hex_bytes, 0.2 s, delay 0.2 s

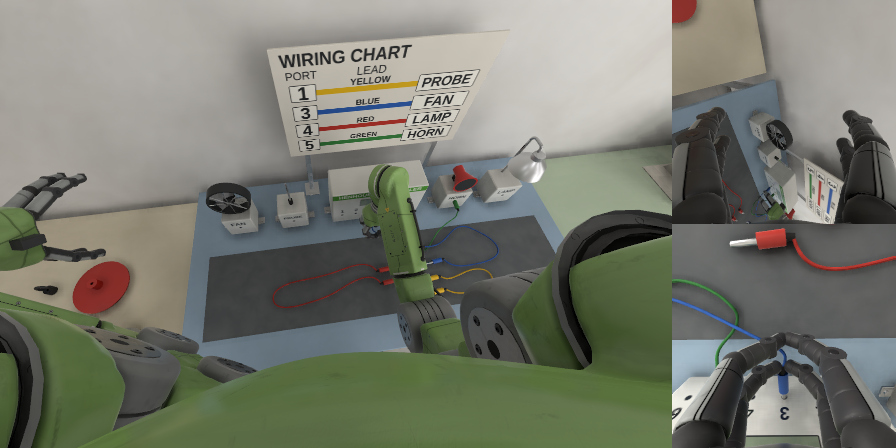R 120 731 352, 0 100 1, -99 0 -16, 0, tips 19 -3 147, 18 6 148, -18 7 147, -18 -11 146. L -487 429 233, 1 71 71, 4 -71 70, 126, tips 18 74 147, 18 -74 147, -18 -74 147, -18 74 147. Base. Head -9 63. Camera 778, 0 89 45, 100 0 0

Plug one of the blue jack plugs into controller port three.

7D38017FB800800800FFF8008008008008008008008008008008008007FF7FE7FB8008008000008008008008008008008008008008008008007FC8007FF800800
